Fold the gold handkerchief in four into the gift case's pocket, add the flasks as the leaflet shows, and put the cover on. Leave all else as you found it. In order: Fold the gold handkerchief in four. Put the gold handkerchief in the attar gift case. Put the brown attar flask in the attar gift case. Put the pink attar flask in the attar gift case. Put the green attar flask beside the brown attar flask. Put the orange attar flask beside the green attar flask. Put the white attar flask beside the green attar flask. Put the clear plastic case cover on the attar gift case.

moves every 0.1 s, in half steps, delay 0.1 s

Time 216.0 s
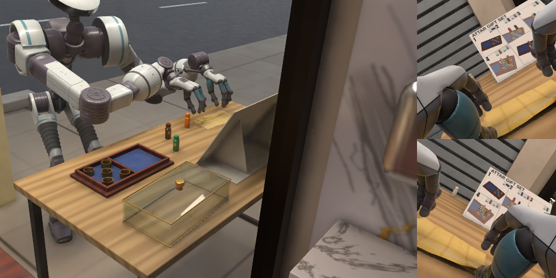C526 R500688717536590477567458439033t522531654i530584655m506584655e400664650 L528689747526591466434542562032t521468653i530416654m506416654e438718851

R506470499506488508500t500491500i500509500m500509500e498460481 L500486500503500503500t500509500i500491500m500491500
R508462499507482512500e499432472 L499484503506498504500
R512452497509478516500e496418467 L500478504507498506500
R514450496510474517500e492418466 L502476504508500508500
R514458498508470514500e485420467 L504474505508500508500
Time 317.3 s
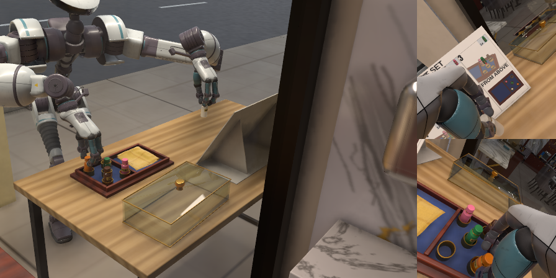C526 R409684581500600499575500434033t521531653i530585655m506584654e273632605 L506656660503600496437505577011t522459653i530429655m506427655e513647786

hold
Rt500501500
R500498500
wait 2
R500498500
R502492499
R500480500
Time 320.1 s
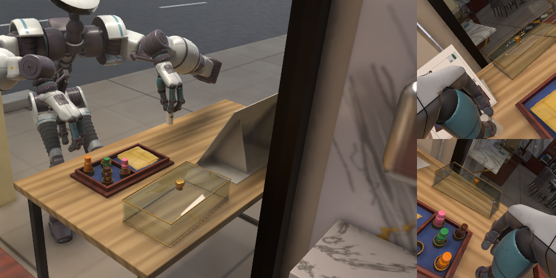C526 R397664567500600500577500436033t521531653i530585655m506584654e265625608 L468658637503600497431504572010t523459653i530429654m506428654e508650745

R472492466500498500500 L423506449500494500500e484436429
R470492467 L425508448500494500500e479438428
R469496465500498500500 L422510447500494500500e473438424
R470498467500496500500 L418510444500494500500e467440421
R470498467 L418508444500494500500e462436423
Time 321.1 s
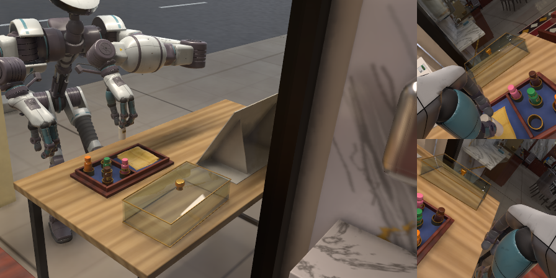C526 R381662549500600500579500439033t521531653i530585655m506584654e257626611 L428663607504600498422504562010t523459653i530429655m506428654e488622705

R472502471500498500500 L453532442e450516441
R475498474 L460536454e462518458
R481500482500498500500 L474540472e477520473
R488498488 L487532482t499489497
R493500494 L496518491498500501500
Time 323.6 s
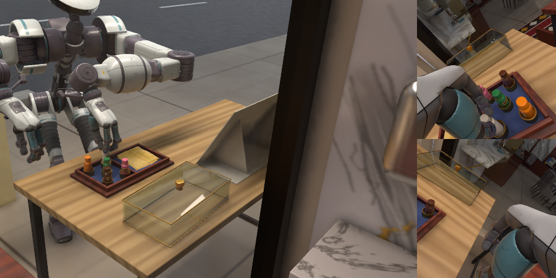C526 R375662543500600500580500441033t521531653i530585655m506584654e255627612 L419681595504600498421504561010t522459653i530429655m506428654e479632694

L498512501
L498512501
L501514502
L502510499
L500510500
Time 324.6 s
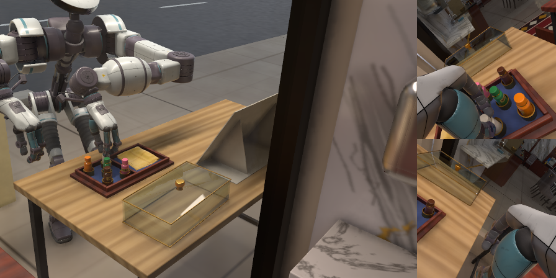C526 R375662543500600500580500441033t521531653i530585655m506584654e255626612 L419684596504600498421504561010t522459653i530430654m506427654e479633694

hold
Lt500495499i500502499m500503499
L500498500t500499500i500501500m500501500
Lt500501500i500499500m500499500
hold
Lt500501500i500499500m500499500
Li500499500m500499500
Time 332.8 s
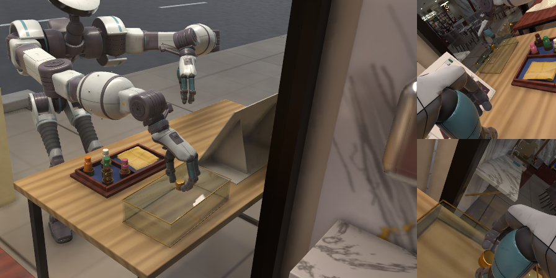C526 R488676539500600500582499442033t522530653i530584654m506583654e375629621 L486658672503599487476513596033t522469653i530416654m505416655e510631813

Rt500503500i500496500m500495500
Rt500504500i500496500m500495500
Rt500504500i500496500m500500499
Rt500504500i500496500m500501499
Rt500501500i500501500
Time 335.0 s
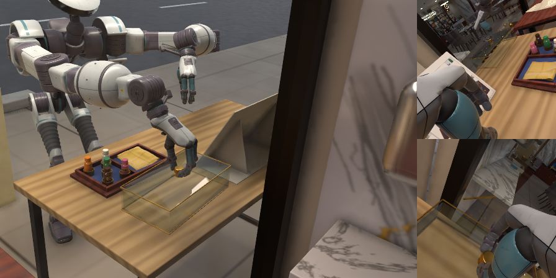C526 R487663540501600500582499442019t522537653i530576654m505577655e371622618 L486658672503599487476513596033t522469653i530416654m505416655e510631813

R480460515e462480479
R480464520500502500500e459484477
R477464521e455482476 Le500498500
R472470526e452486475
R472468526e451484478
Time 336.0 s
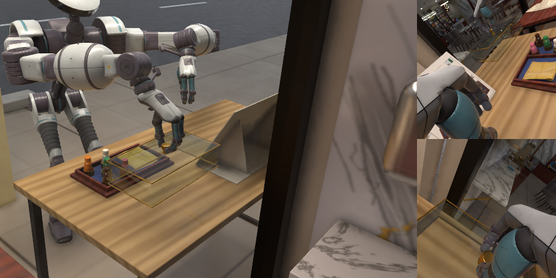C526 R476651551500600500580500441019t522537653i530576654m505577655e349616608 L486659672503599487475513596033t522469653i530416654m505416655e510631813

hold
hold
hold
hold
R494494507
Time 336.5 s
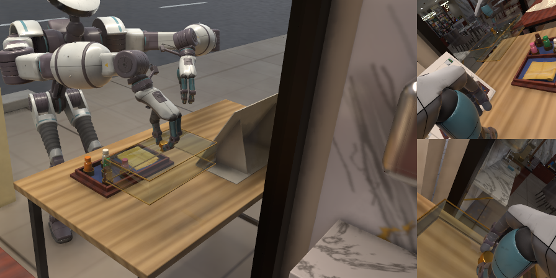C526 R475650552500600500580500441019t522537653i530576654m505577655e348616608 L486658672503599487476513596033t522469653i530416654m505416655e510630813

R489494514
R486494522
R484496527
R480496533
R473496534501502502500t501529490m501488495
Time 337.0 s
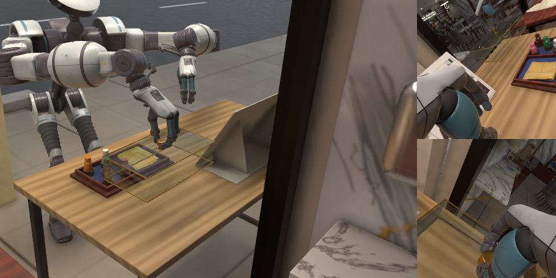C526 R472651556500600500580499441019t522537653i530576654m505577655e341616606 L486658672503599487476513596033t522469653i530416654m505416655e510630813

R471494537e461490491
R471492537e459490492
R471490539498500501500e462490493
R473494538e464494494
R472494536e464494494 Le500502500
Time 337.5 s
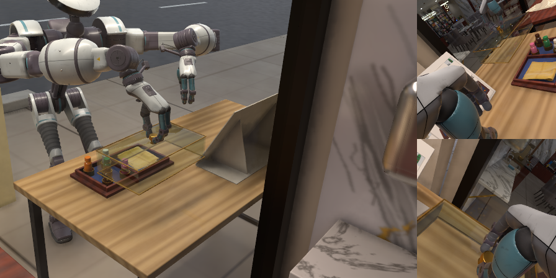C526 R464650566500600498580499440019t522537653i530576654m505577655e331614603 L486658672503599487476513596033t522469653i530416654m505416655e510629813

R471498537e469496494
R472496536e467496495
R475492537e474494496
R472498536e474498496
R474490536e471492498
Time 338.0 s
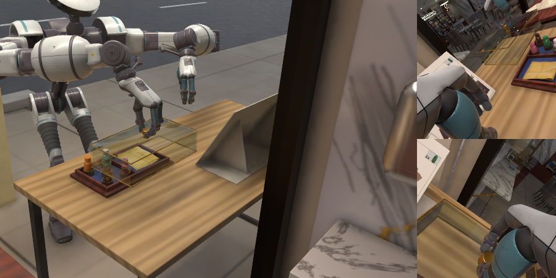C526 R457651575499600499580500440019t522537653i530576654m505577655e322614602 L486658672503599487476513596033t522469653i530416654m505416655e510630813

R470496535501502502500e471496498
R471496537e475496498
R472492536e473494499
R472494536e473496499
R472494536e471494500
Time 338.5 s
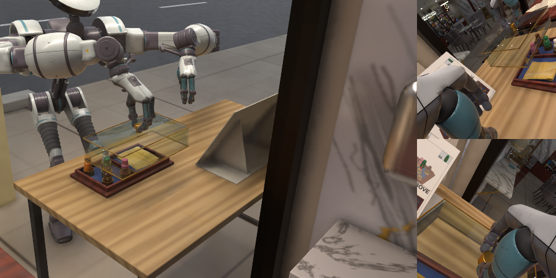C526 R450650585499600498579500439019t522537653i530576654m505577655e314613601 L486658672503599487476513596033t522469653i530416654m505416655e510631813

R469494533e471494500
R468496532e471498500
R469500529e471498500
R468502527
R466506526i499483494m501487494
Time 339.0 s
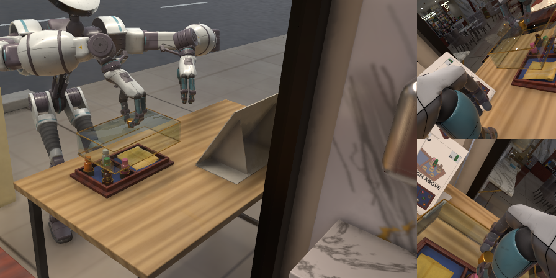C526 R442651593499600499579500439019t522537653i530576654m505577655e306613601 L486658672503599487476513596033t522469653i530416654m505416655e510630813

R471518519
R482530513
R492538506
R498536501e495514498
R500534500e497510499
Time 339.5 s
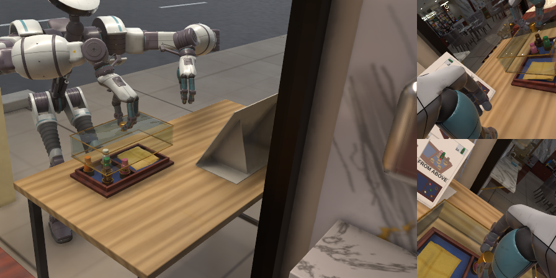C526 R437659597499600499579500439019t522538653i530576654m505577655e302617601 L486658672503599487476513596033t522469653i530416654m505416655e510631813

R500528500
R499518503
R498516501
hold
hold
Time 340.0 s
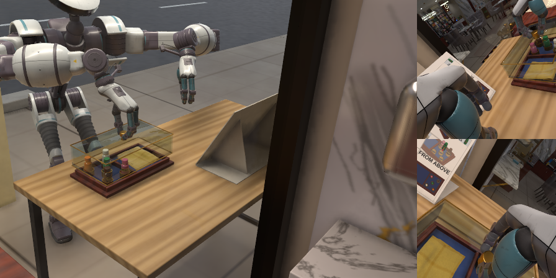C526 R437666596499600499579500439019t522538653i530576654m505577655e301620601 L486658672503599487476513596033t522469653i530416654m505416655e510630813

R499494503
hold
hold
hold
R500496500498500501500
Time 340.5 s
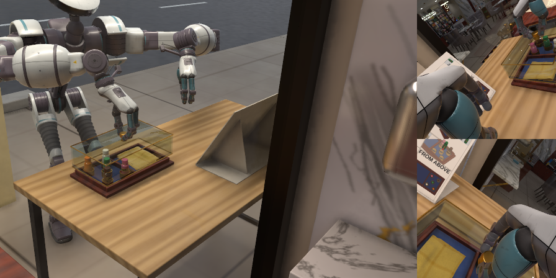C526 R437666596499600499579500439019t522538653i530576654m505577655e301620601 L486658672503599487476513596033t522469653i530416654m505416655e510630813

R501498502
hold
R499500503498500501500
R499502503
R500504504498500501500
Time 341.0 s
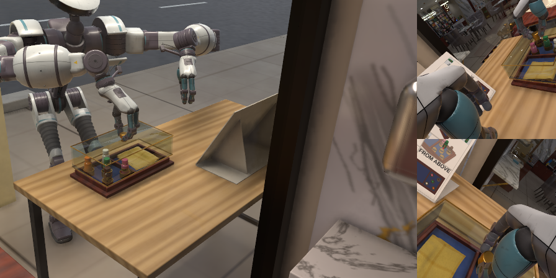C526 R437667597498600498579500439019t522538653i530576654m505577655e302620601 L486658672503599487476513596033t522469653i530416654m505416655e510630813

R501504502
R501504502
R500504500
R498504501
R498504501m502486493
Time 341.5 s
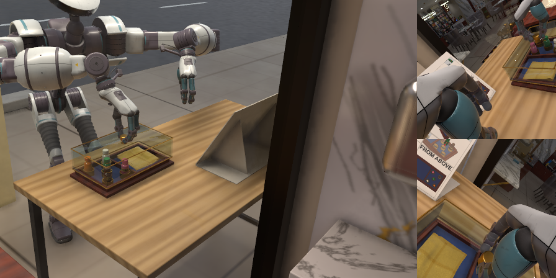C526 R437669597498600497579500439019t522538653i530576654m505577655e302621600 L486658672503599487476513596033t522469653i530416654m505416655e510630813

R499504503
R501502502
R500504500
R500504500
R500506500
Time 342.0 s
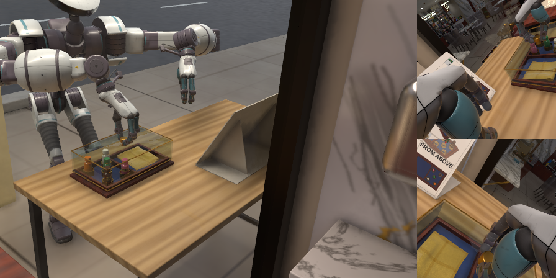C526 R437671597498600497579500439019t522537653i530576654m506577655e302622600 L486658672503599487476513596033t522469653i530416654m505416655e510630813

R500504500
R498504501e496498500
R498504501e500496500
R501506502
R501508502
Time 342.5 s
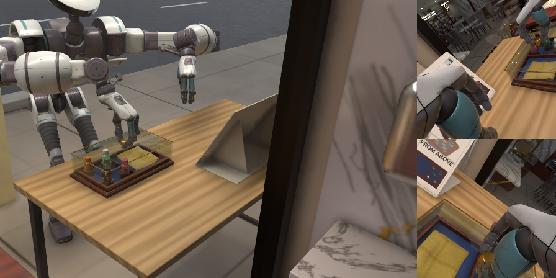C526 R437673597498600497579500439019t522537653i530576654m506577654e302623600 L486658672503599487475513596033t522469653i530416654m505416655e510631813

R500496500
hold
hold
hold
hold
hold
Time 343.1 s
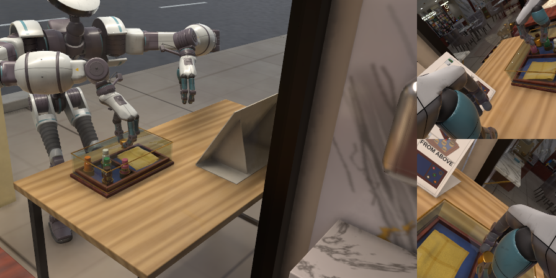C526 R437673597498600497579500439019t522537653i530576654m506577654e302623600 L486658672503599487476513596033t522469653i530416654m505416655e510631813

hold
R501498502
R501500502
hold
R500500500
hold
hold
hold
hold
hold
hold
hold
R500496500
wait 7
R500500500t501521494i499489497m500490496
Rt500506499i500497499m500497499
Rt500499500i500501500m500501500
hold
Ri500501500m501501500
Rt500500499
Rt500497500i500503500m500503500
Rt500494500i500508500m500508500
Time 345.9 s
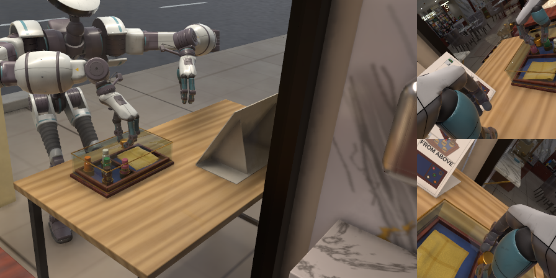C526 R437673597498600497579500439025t522534653i530579655m507580655e302623600 L486658672503599487476513596033t522469653i530416654m505416655e510631813

Rt499490500i499512500m499512499
Rt499490500i500512500m500512500
Rt500490500i500511500m500510500
Rt500490500i500510500m500510500
Rt500489500i500510500m500510500
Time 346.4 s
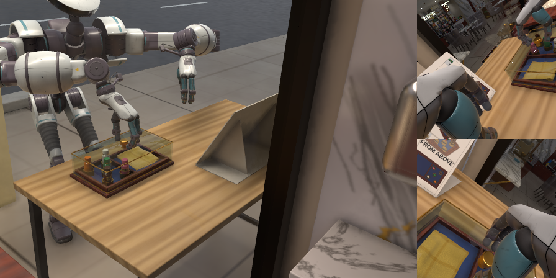C526 R437673597498600497579500439056t521520653i530596655m506596655e302623600 L486658672503599487476513596033t522469653i530416654m505416655e510631813

Rt500490500i500509500m500509500
Rt500494500
hold
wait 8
R500498500
R500490500
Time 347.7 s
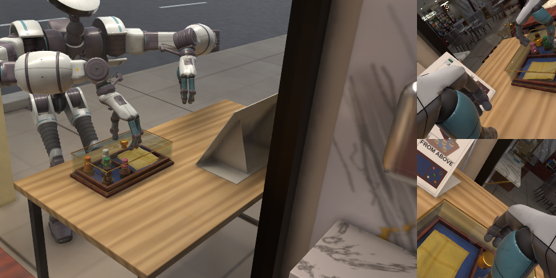C526 R437673597498600497579500439074t521511653i530605655m506605655e302623600 L486658672503599487476513596033t522469653i530416654m505416655e510631813

R500478500
R498462501
R496448500
R482436495499500498500e480470504
R468436488500500496500e463474505
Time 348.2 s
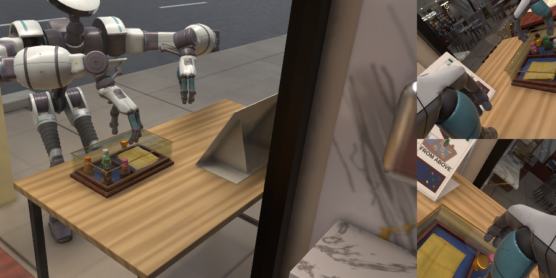C526 R436664597498600497579500439074t521511653i530605655m506605655e300618601 L486658672503599487476513596033t522469653i530416654m505416655e510631813

R452444480501502493500e446484506
R438460475502502495500e433496508
R431468474500502496500e426498511
R429472473498502496500e425498514
R426480476499502498500
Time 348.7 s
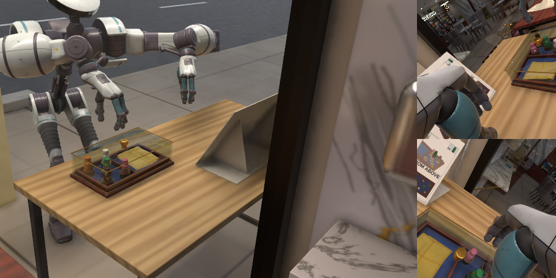C526 R422652591503600497578495438074t521511653i530605655m506605655e283616603 L486658672503599487476513596033t522469653i530416654m505416655e510631813

R426484476499502498500
R428486475499502498500
R430488474499502498500
R428488475499502498500e432502524 L500500500
R426490476499502498500
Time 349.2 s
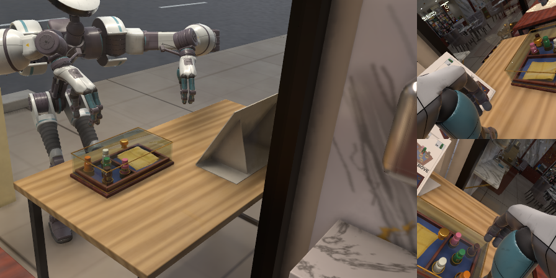C526 R403648585506600495577493437074t521511653i530605655m506605655e264619609 L486658672503599487476513596033t522469653i530416654m505416655e510631813

R426488476
R428492475500502500500
R434494479
R444496483
R458498490500502500500
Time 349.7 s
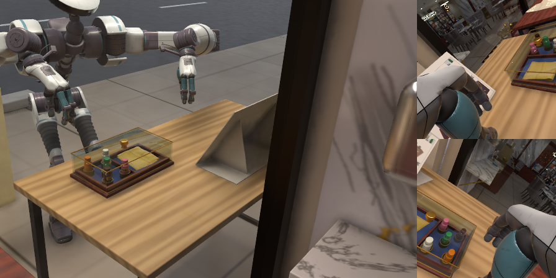C526 R384646579507600494576491436074t521511653i530605655m506605655e249621616 L486658672503599487476513596033t522469653i530416654m505416655e510630813

R473500492
R488500497500500500500
hold
hold
hold
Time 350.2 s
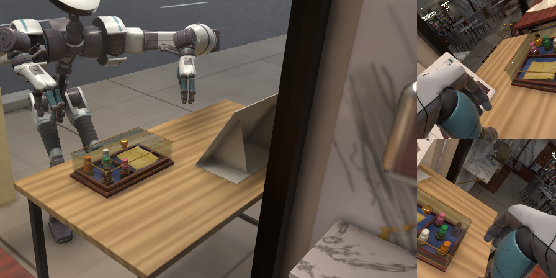C526 R380645578507600494576491435074t521511653i530605655m506605655e246622618 L486658672503599487476513596033t522469653i530416654m506416655e510630813

hold
hold
hold
hold
hold
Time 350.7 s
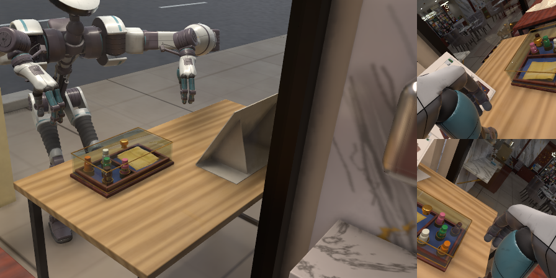C526 R380645578507600494576491435074t521511653i530605655m506605655e246622617 L486658672503599487476513596033t522469653i530416654m505416655e510630813

hold
hold
hold
hold
hold
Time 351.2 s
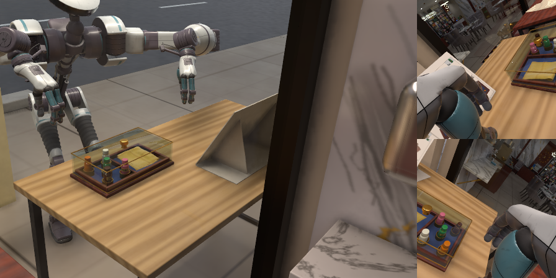C526 R380645578507600494576491435074t521511653i530605655m506605655e246622617 L486658672503599487476513596033t522469653i530416654m505416655e510630813

done
